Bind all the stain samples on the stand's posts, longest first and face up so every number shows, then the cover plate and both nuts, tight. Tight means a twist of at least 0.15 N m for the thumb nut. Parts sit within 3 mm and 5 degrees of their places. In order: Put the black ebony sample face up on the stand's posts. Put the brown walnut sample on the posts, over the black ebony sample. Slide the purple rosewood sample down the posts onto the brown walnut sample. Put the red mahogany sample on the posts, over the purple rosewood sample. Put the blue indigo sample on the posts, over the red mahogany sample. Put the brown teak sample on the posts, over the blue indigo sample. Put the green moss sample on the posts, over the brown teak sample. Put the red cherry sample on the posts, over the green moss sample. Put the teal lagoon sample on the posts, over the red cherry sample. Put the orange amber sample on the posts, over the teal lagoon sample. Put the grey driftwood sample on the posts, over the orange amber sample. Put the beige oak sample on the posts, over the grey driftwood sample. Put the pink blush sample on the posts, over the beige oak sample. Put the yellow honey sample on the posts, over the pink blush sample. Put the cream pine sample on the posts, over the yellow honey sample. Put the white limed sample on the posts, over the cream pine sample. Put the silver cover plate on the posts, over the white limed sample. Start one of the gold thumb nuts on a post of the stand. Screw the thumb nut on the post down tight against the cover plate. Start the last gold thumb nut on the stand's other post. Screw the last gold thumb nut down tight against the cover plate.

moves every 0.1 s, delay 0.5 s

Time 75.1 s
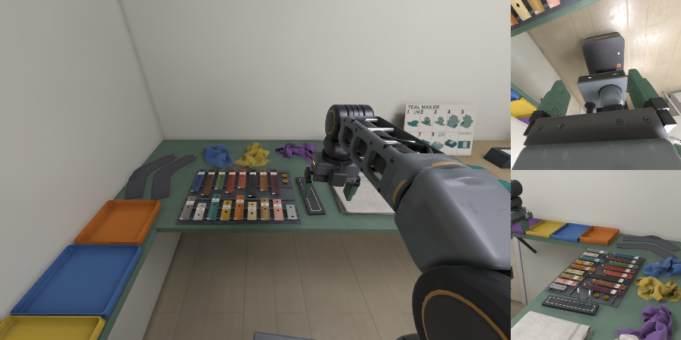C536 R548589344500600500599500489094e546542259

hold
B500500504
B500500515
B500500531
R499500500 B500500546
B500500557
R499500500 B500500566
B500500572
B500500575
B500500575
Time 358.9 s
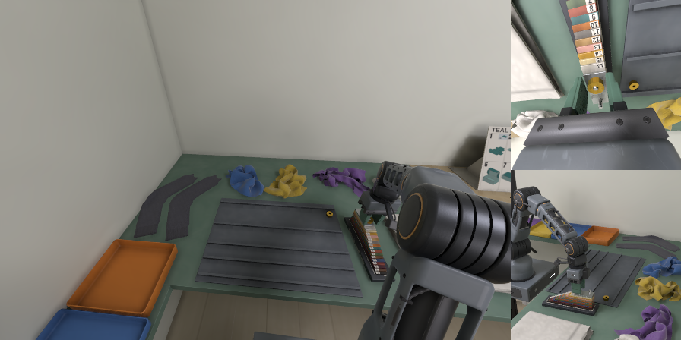C536 R599635359500600500400500495032e563552290

R500499500500445500500
R501499500500445500500
R501500500500444500500
R500500500500444500500
R499501500500445500500
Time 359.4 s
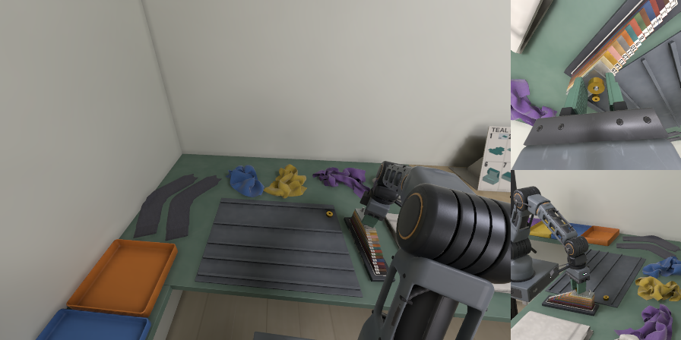C536 R599635359500600500450501413032e563552289

R499501500500445500500
R500500500500445499500
R501499500500445499500
R501500500500445500500
R501500500499444500500
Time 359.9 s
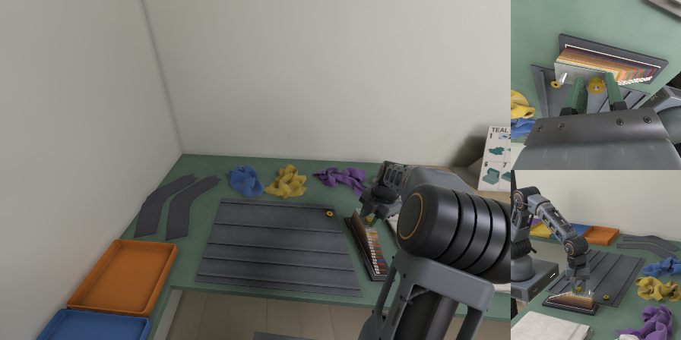C536 R599634359500600501548501412032e563552289

R500500500500444500500
R499500500500445500500
R500500500500445500500
R500500500500445500500
R500500500500445500500
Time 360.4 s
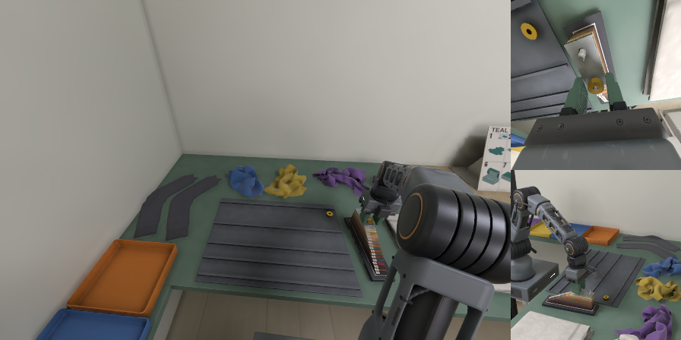C536 R599635359500600500600500494032e563552289

R499500500500445500500
R499500500500444500500
R500500500500445500500
R501500500500445500500
R501500500501447500500
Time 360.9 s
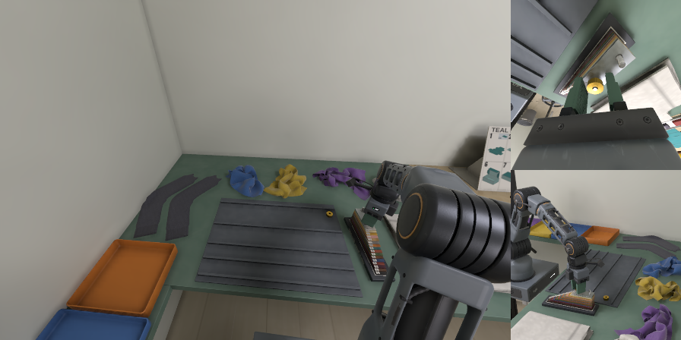C536 R599635359500600500549500587032e563552290

R500499500501456500500
R500499500500467500500
R500500500500482500500
R500500500500494500500
hold
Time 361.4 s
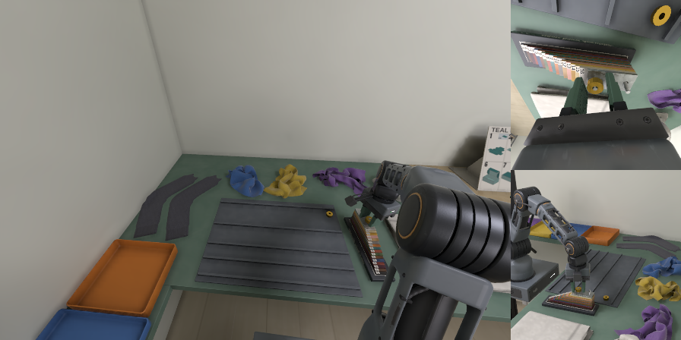C536 R599635359500600500461500592032e563552290

R500500500500500500497
hold
hold
hold
R500500500500500500497
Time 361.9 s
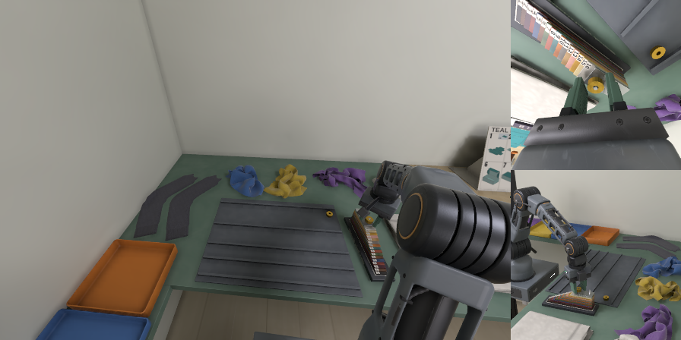C536 R599634359500600500428500569032e563552290

hold
R500500500500500500497
hold
R500500500500500500497
hold
hold
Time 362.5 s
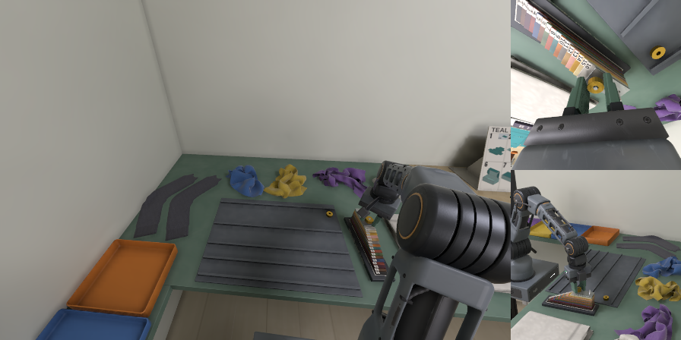C536 R599634359500600500428500569026e563552290

hold
R500500500500512500500
R500500500500525500500
R500500499500539500500
R500499499500549500500
R500499499500554500500
R500499499500556500500
R500499500500556500500
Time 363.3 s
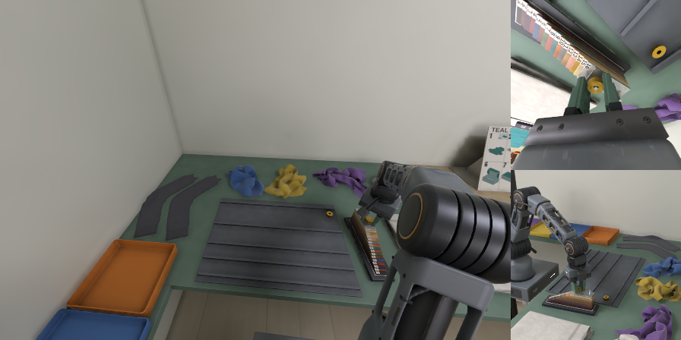C536 R599635359500600500433500574023e563552290

R500500500500556500500
R499500500500555500500
R499499500500555500500
R499500500500556500500
R499500500500556500500
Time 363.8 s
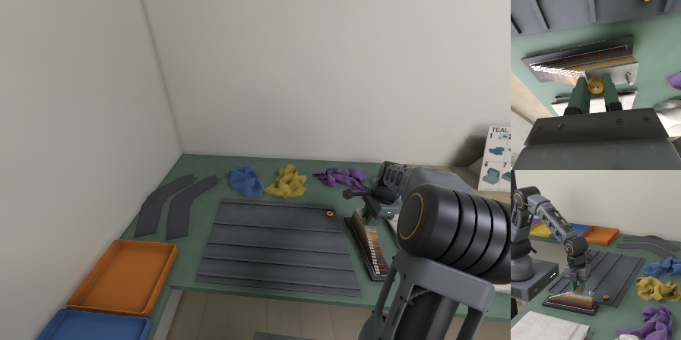C536 R599635359500600500523500597023e563552289

R499500500500555500500
R500500500500555500500
R500500500500555500500
R500500500500555500500
R500500500500555500500
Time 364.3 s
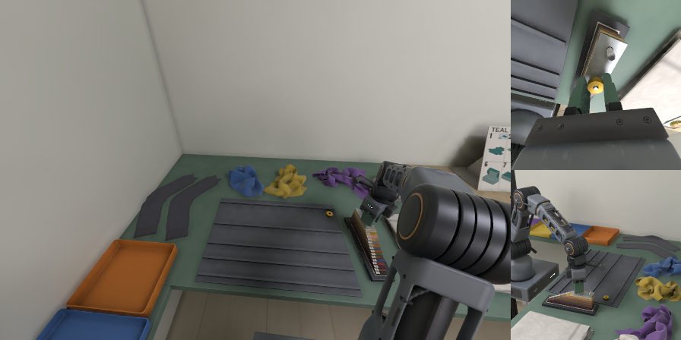C536 R599635359500600500591500541023e563552289

R500501500500556500500
R500501500501556500500
R500501500501555500500
R500500500500555500500
R500500500500556500500
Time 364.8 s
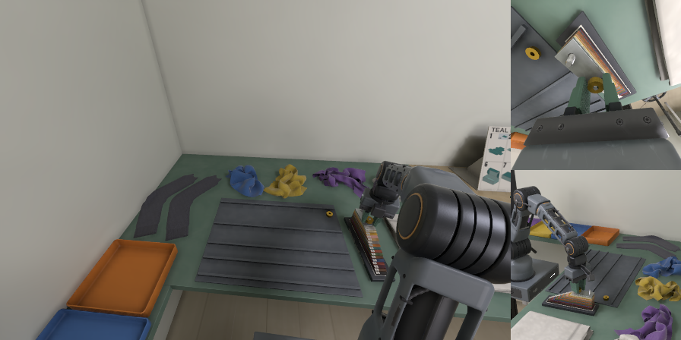C536 R599635359500600500583500444023e563552289

R501500500500556500500
R501500500500555500500
R501500500500555500500
R501500500500556500500
R500500500500556500500
